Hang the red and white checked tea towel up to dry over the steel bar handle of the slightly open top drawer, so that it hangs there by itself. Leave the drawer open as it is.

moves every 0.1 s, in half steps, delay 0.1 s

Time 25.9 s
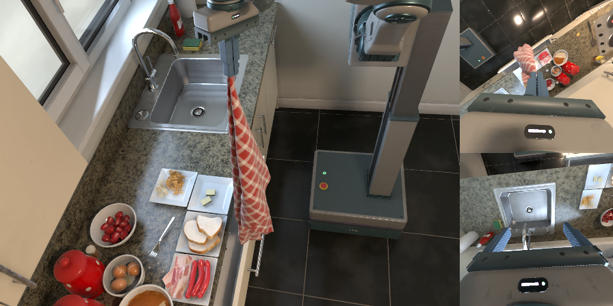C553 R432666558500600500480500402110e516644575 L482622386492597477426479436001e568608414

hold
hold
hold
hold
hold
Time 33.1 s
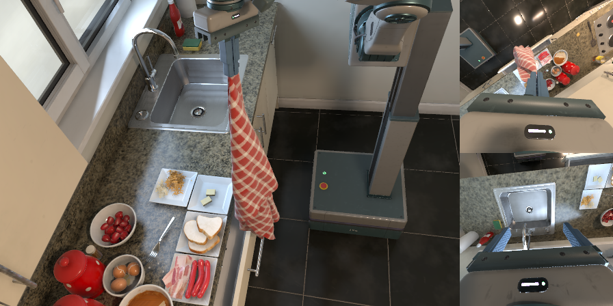C553 R432666558500600500480500402110e516644575 L482622386492597477426479436001e568608414

hold
hold
hold
hold
hold
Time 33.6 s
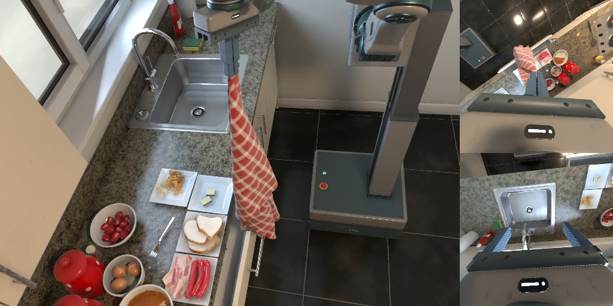C553 R432666558500600500480500402110e516644575 L482622386492597477426479436001e568608414

hold
hold
hold
hold
hold
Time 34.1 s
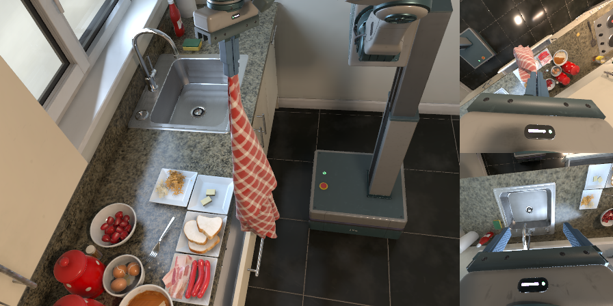C553 R432666558500600500480500402110e516644575 L482622386492597477426479436001e568608414

hold
hold
hold
hold
hold
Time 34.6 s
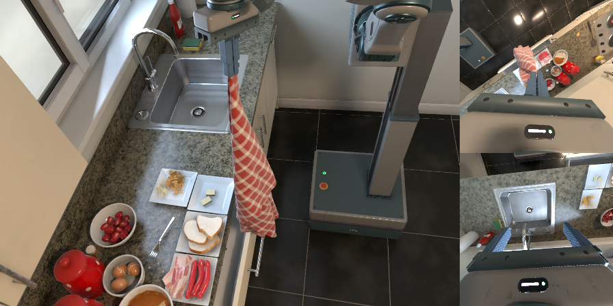C553 R432666558500600500480500402110e516644575 L482622386492597477426479436001e568608414

hold
hold
hold
hold
hold
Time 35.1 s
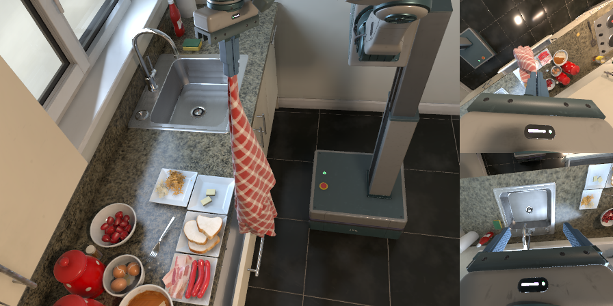C553 R432666558500600500480500402110e516644575 L482622386492597477426479436001e568608414

hold
hold
hold
hold
hold
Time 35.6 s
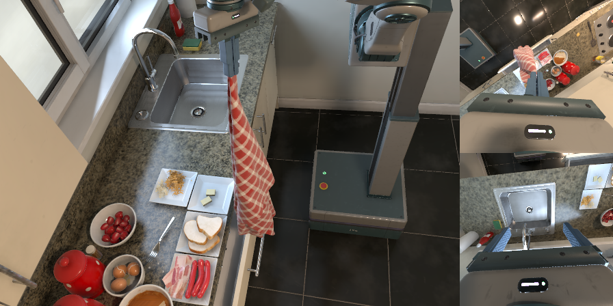C553 R432666558500600500480500402110e516644575 L482622386492597477426479436001e568608414

hold
hold
hold
hold
hold
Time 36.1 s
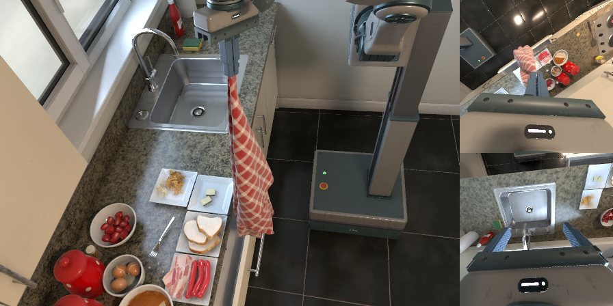C553 R432666558500600500480500402110e516644575 L482622386492597477426479436001e568608414

hold
hold
hold
hold
hold
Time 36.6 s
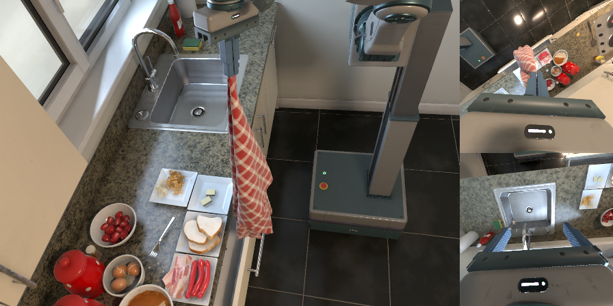C553 R432666558500600500480500402110e516644575 L482622386492597477426479436001e568608414

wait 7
L505498503500498500500
L504498502500494500500
L503498503498486501500
L501498504498480501500
L501498507500470503500
L501498507500462503500
L499498508498456504500
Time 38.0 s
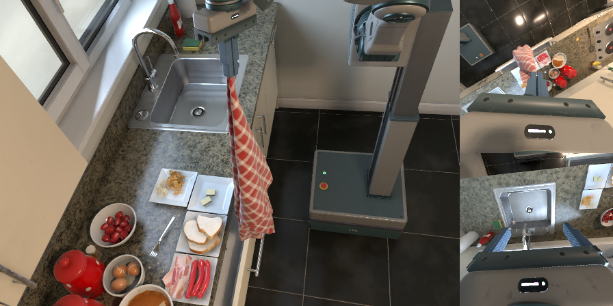C553 R432666558500600500480500402110e516644575 L482622386494597476433478429001e567608414

L498498507500452506500
L498498507500450506500
L498498507499450508500
L499500508501452510500
L499500508501456510500
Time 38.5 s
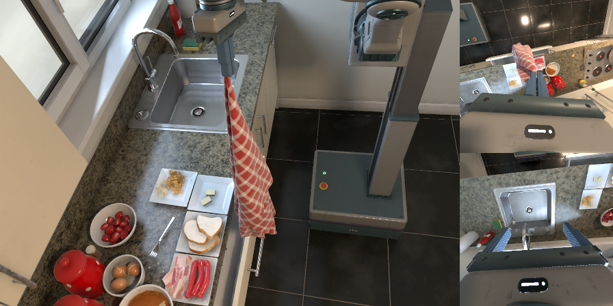C553 R432666558500600500480500402110e516644575 L480623387499597474463476410001e563607417

L501500507501462510500
L500498506499468508500
L501498504500478506500
L501498504500484506500
L504496505500492503500
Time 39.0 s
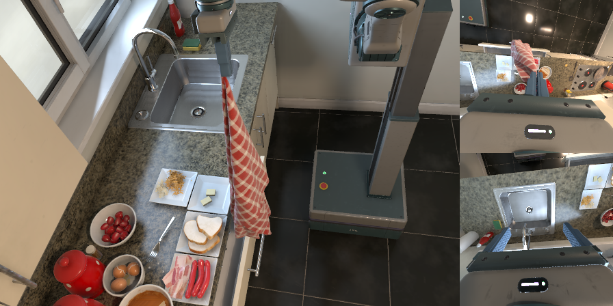C553 R432666558500600500480500402110e516644575 L480623388499597474486474404001e562606417

hold
L505496503
hold
hold
hold
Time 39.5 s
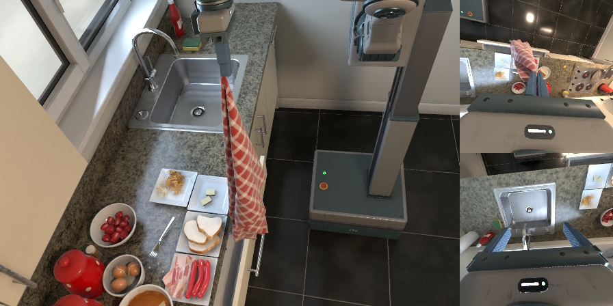C553 R432666558500600500480500402110e516644575 L480623388499597474489474404001e563606417

hold
L505496503
hold
hold
hold
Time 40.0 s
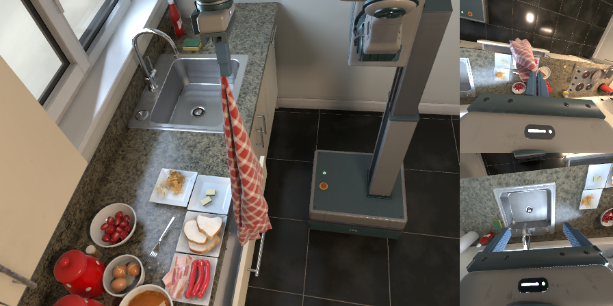C553 R432666558500600500480500402110e516644575 L480623388499597474489474404001e563606417

hold
hold
hold
hold
hold
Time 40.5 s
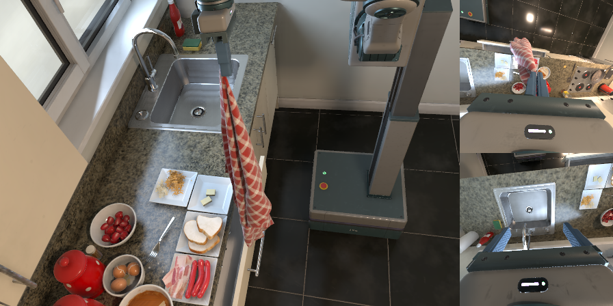C553 R432666558500600500480500402110e516644575 L480623388499597474489474404001e563606417

hold
hold
hold
hold
hold
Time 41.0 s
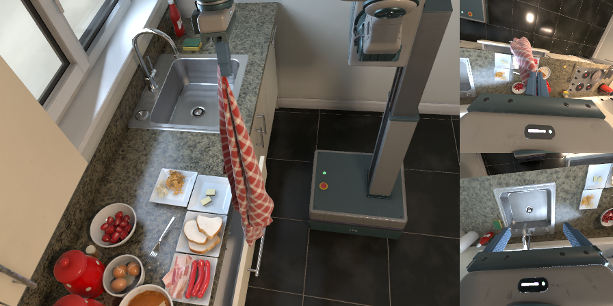C553 R432666558500600500480500402110e516644575 L480623388499597474489474404001e563606417

hold
hold
hold
hold
hold
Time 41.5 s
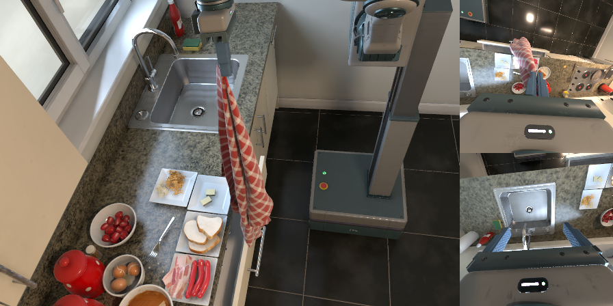C553 R432666558500600500480500402110e516644575 L480623388499597474489474404001e563606417

hold
hold
hold
hold
hold
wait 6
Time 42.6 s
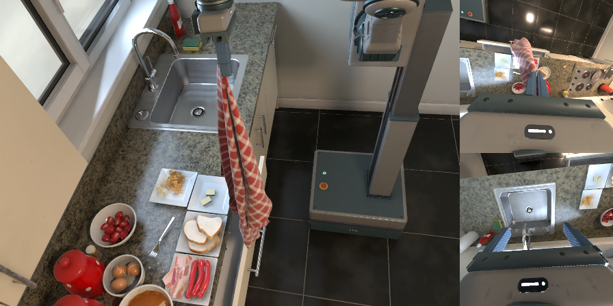C553 R432666558500600500480500402110e516644575 L480623388499597474489474404001e563606417

hold
hold
hold
hold
hold
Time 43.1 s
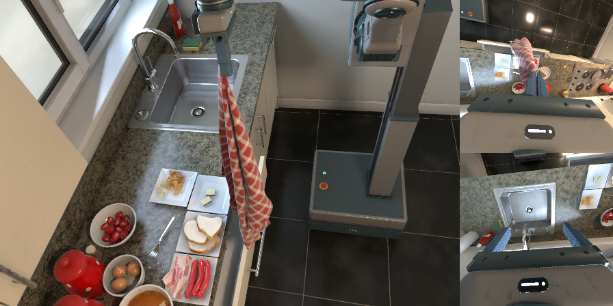C553 R432666558500600500480500402110e516644575 L480623388499597474489474404001e563606417

hold
hold
hold
hold
hold
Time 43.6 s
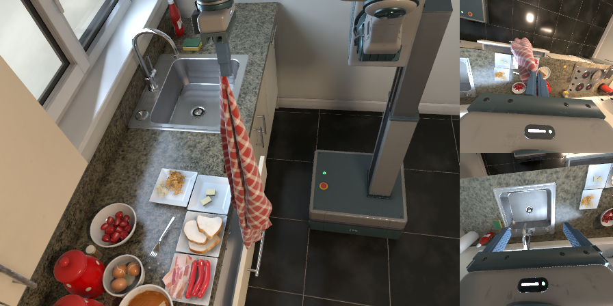C553 R432666558500600500480500402110e516644575 L480623388499597474489474404001e563606417

hold
hold
hold
hold
hold
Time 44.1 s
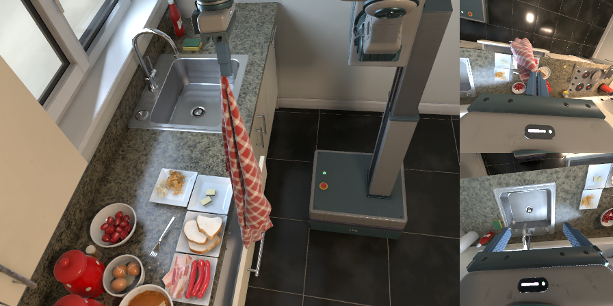C553 R432666558500600500480500402110e516644575 L480623388499597474489474404001e563606417

hold
hold
hold
hold
hold
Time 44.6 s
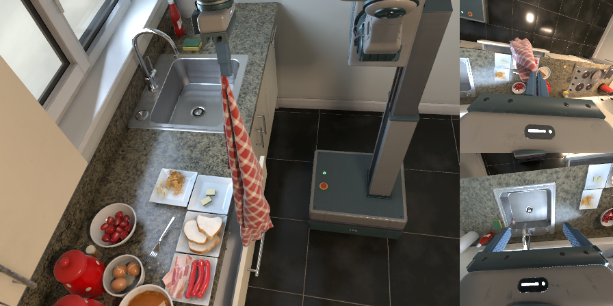C553 R432666558500600500480500402110e516644575 L480623388499597474489474404001e563606417

hold
hold
hold
hold
hold
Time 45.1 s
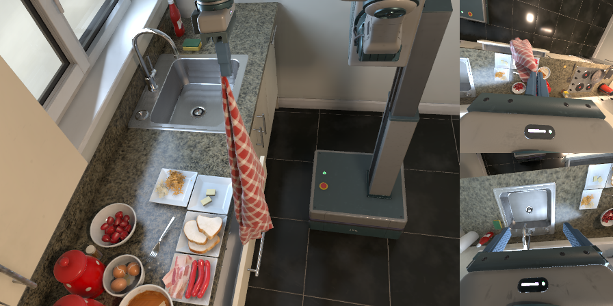C553 R432666558500600500480500402110e516644575 L480623388499597474489474404001e563606417

hold
hold
hold
hold
hold
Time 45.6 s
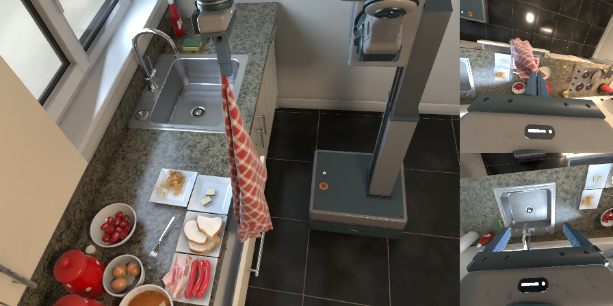C553 R432666558500600500480500402110e516644575 L480623388499597474489474404001e563606417

hold
hold
hold
hold
hold
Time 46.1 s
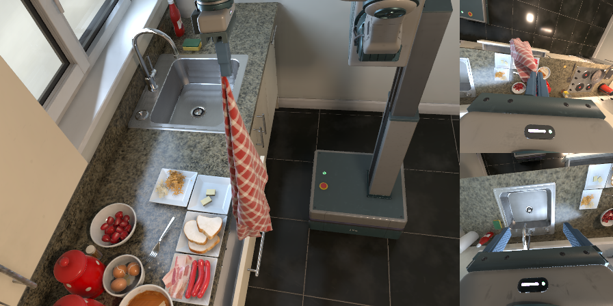C553 R432666558500600500480500402110e516644575 L480623388499597474489474404001e563606417

hold
hold
hold
hold
hold
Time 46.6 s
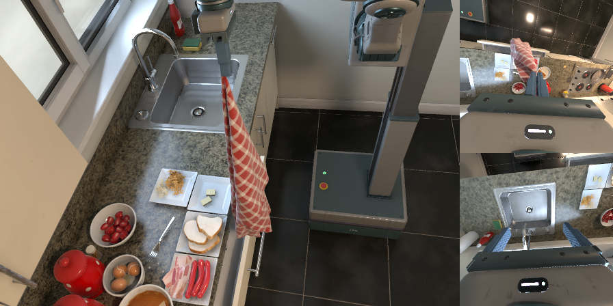C553 R432666558500600500480500402110e516644575 L480623388499597474489474404001e563606417

hold
hold
hold
hold
hold
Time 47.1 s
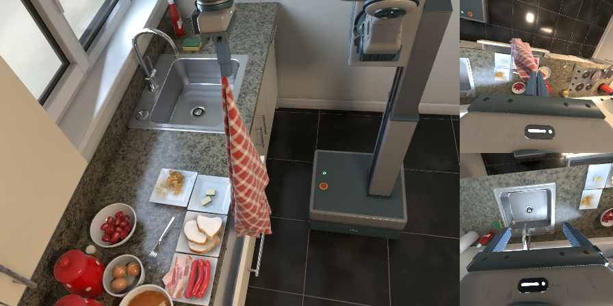C553 R432666558500600500480500402110e516644575 L480623388499597474489474404001e563606417

hold
hold
hold
hold
hold
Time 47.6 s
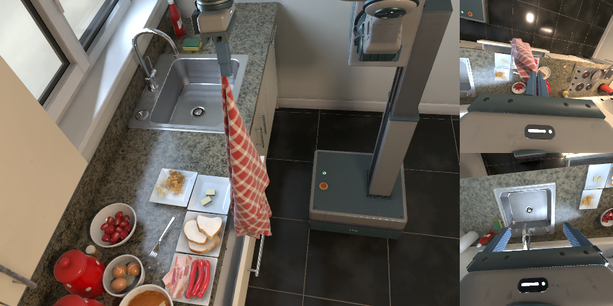C553 R432666558500600500480500402110e516644575 L480623388499597474489474404001e563606417

hold
hold
hold
L504500505509502511500
L504502505517506520500
L505508503523508523500
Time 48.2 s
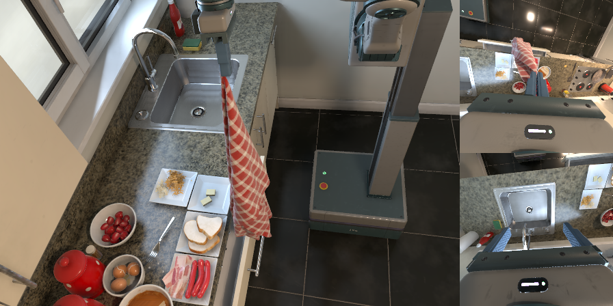C553 R432666558500600500480500402110e516644575 L479624388495597478489477403001e565607415

L507512502521508521500
R511498501 L507518502515508514500
L504522505508506506500
L501524504500504497500
L500526506493502492500
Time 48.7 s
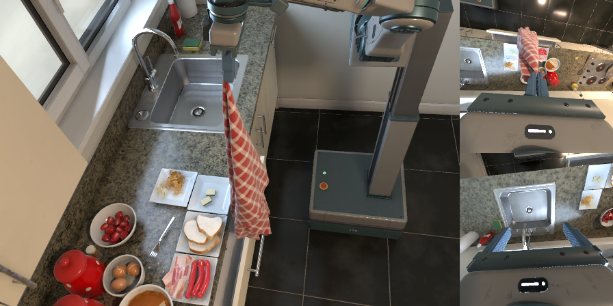C553 R433666557500600500480500402110e516644575 L480628388486598488486486402001e569611409

L501524504491500489500
L504520505488500489500
L507514502486498491500
L508508501486498491500
hold
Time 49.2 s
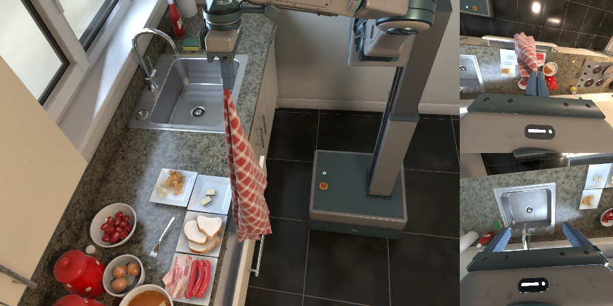C553 R432666558500600500480500402110e516644575 L479632388492598481485480403001e569612409

L505500503495500497500
hold
hold
hold
hold
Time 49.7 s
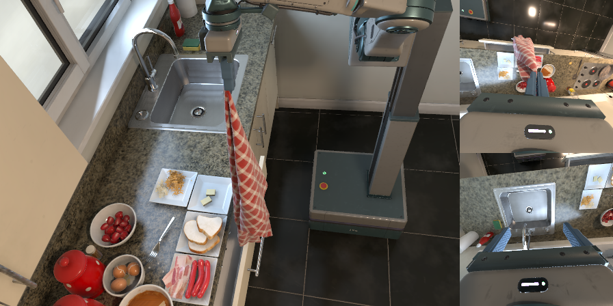C553 R432666558500600500480500402110e516644575 L480633388494597478485477404001e568611410

hold
hold
hold
hold
hold
hold
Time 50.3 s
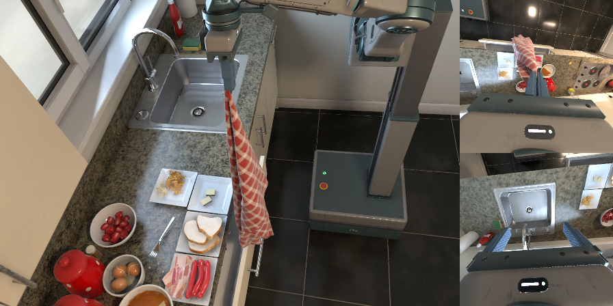C553 R433666558500600500480500402110e516644575 L480633388494597478485477404001e568611410

hold
hold
hold
hold
hold
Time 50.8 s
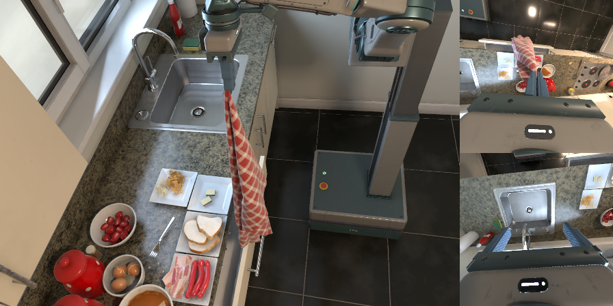C553 R432666558500600500480500402110e516644575 L480633388494597478485477404001e568611410

hold
hold
hold
hold
hold
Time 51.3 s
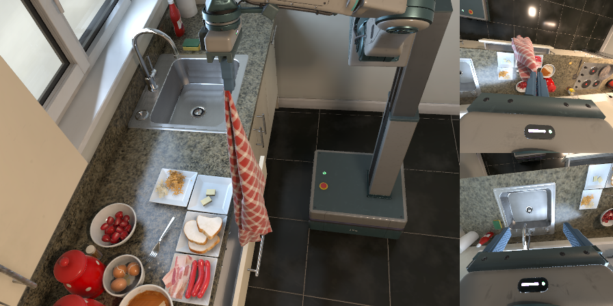C553 R432666558500600500480500402110e516644575 L480633388494597478485477404001e568611410

hold
hold
hold
hold
hold
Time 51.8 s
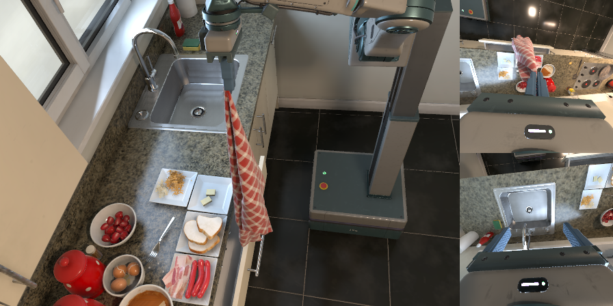C553 R432666558500600500480500402110e516644575 L480633388494597478485477404001e568611410

hold
hold
hold
hold
hold
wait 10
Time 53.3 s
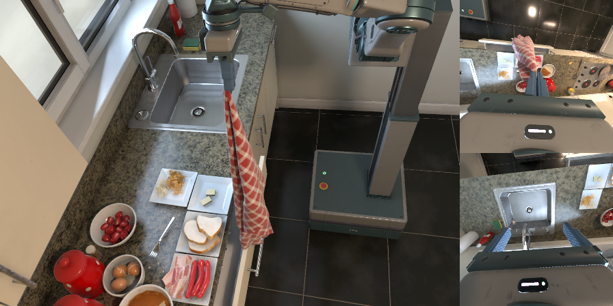C553 R432666558500600500480500402110e516644575 L480633388494597478485477404001e568611410

hold
hold
hold
hold
hold
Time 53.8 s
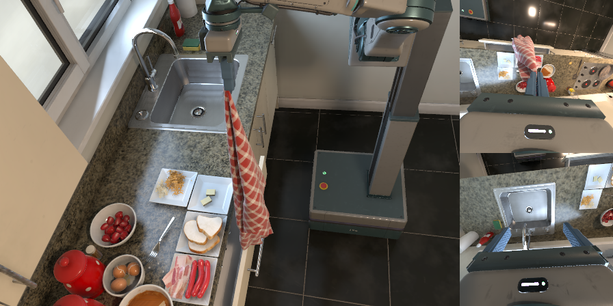C553 R432666558500600500480500402110e516644575 L480633388494597478485477404001e568611410

hold
hold
hold
hold
hold
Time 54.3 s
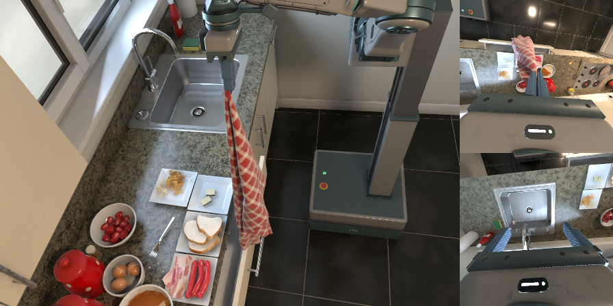C553 R432666558500600500480500402110e516644575 L480633388494597478485477404001e568611410

hold
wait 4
L501498502498500501500
L500500503498502501500
L494506502497502503500
L491510502496504501500
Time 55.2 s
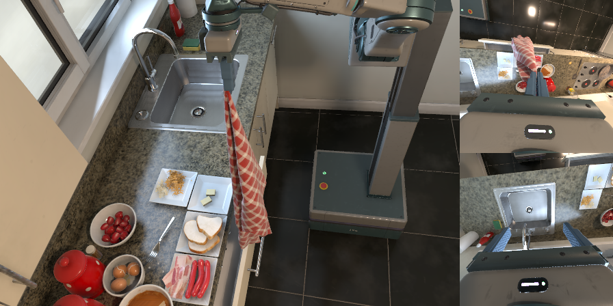C553 R432666558500600500480500402110e516644575 L479633388494597477484477404001e568611410

L487512501494504502500
L484514500494506502500
L484516500494506502500
L486518502494508502500
L490522501493508501500
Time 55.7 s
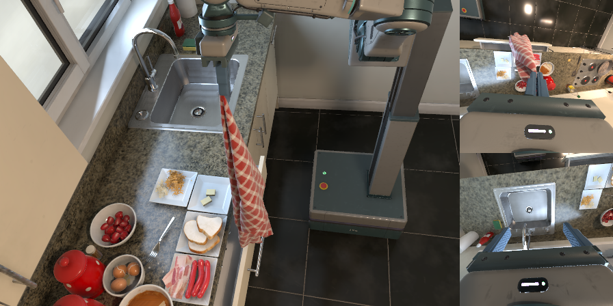C553 R432666558500600500480500402110e516644575 L476637387492596474481473406001e567612409

L494528502494508500500
L498536501496508498500
L503540500496510495500
L507542499498510494500
L510542499498510494500
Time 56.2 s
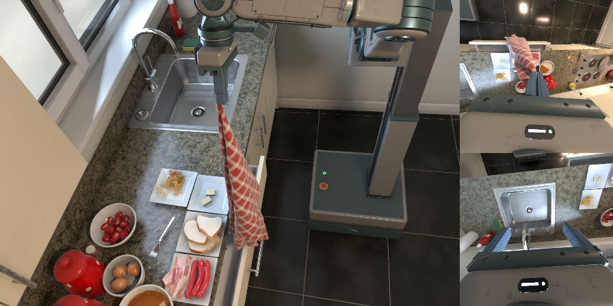C553 R432666558500600500480500402110e516644575 L474643387491595471476470408001e567614406

L517542498498510494500
L523540499496510493500
L530536498496510493500
L534532497496510493500
L539530496496510493500
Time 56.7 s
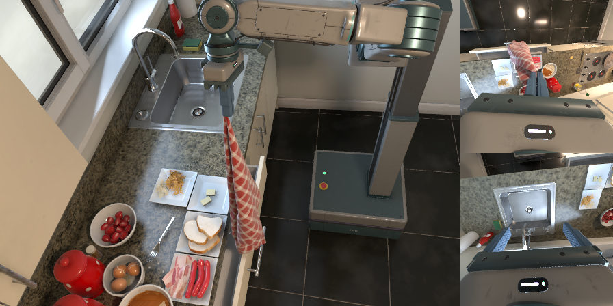C553 R432666558500600500480500402110e516644575 L477652386494595470468469410001e569620400

L540526494495510491500
L540526494494508490500
L539528496494508490500
L534534497494508490500
L527540498494508490500
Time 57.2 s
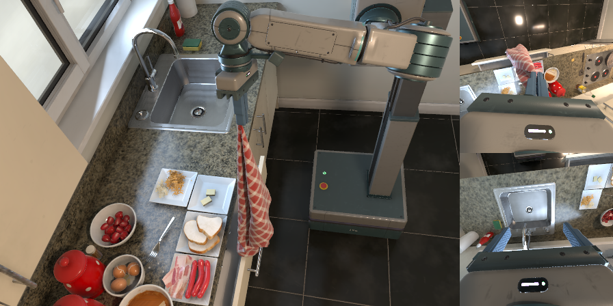C553 R433666558500600500480500402110e516644575 L484659385498594467460469414001e573631392

L520546499494508490500
L514548498494508490500
L511542498494508490500
L507530499493506492500
L507516502493504495500
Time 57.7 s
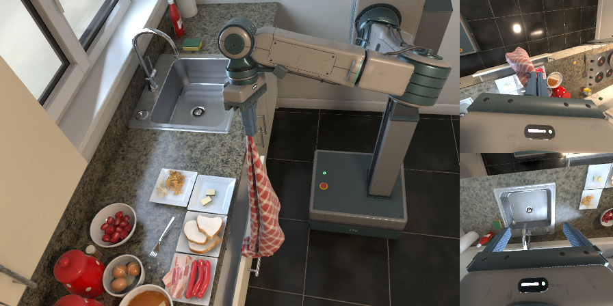C553 R432666558500600500480500402110e516644575 L487668384502593463453468417001e573640387

hold
hold
hold
hold
hold
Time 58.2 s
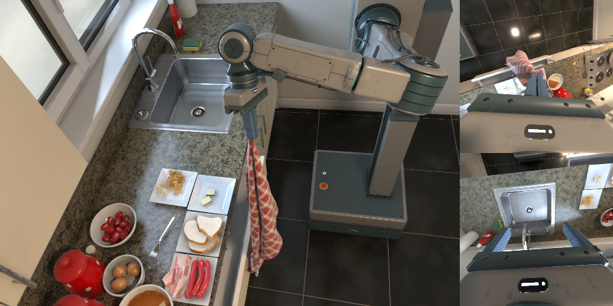C553 R432666558500600500480500402110e516644575 L488670384503592460451467419001e572642386

hold
hold
L504496502
hold
hold
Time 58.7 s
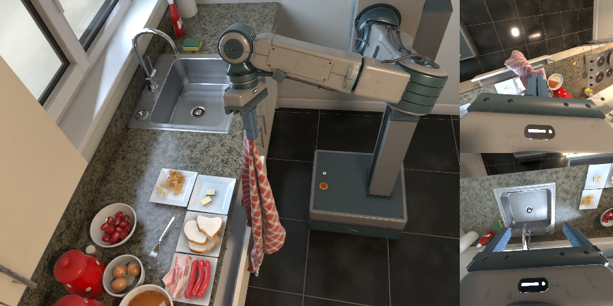C553 R432666558500600500480500402110e516644575 L488670384503592460451467419001e572642386

hold
hold
hold
hold
hold
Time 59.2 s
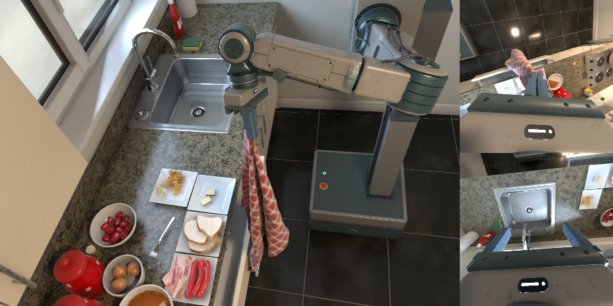C553 R432666558500600500480500402110e516644575 L488670384503592460451467419001e572642385

hold
hold
hold
hold
hold
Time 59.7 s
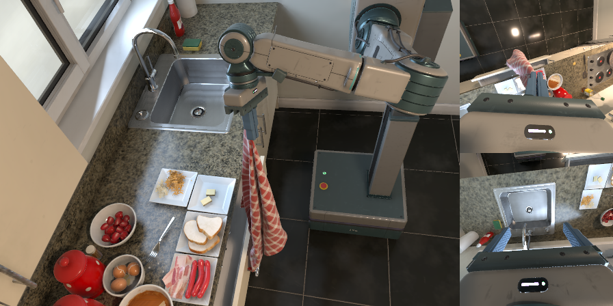C553 R432666558500600500480500402110e516644575 L488670384503592460451467419001e572642385

hold
hold
hold
hold
hold
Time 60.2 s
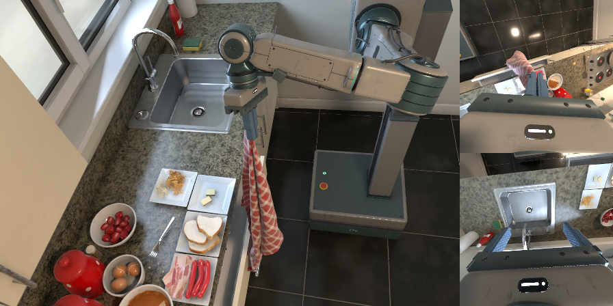C553 R432666558500600500480500402110e516644575 L488670384503592460451467419001e572642385

hold
hold
hold
hold
hold
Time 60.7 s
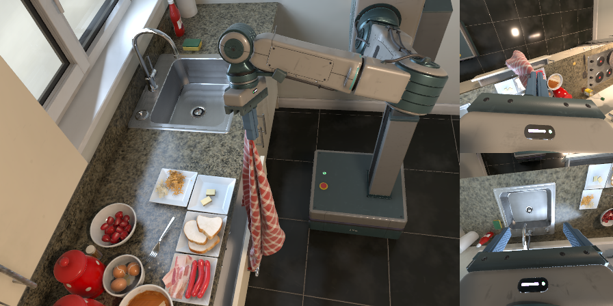C553 R432666558500600500480500402110e516644575 L488670384503592460451467419001e572642385

hold
hold
hold
hold
hold
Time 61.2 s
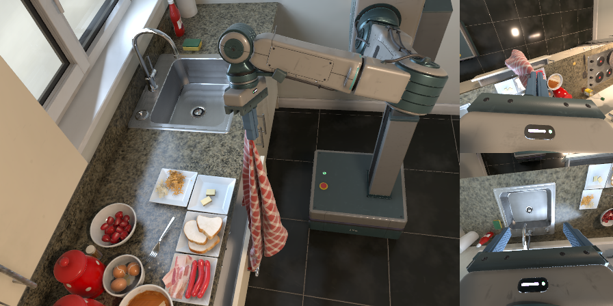C553 R432666558500600500480500402110e516644575 L488670384503592460451467419001e572642385

hold
L504496507
L501494513500502503500
L497494524500506503500
L495492534500508503500
